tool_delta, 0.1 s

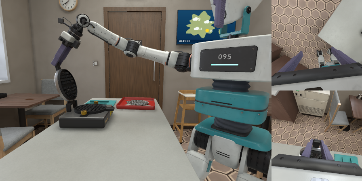R -415 -18 796, -57 82 0, 0 0 100, 33. L 222 -97 282, 0 100 0, -67 0 74, 128. Base. Camera 290, 0 15 99, 100 -1 0

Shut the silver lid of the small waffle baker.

R500501500500500500498 B500500500
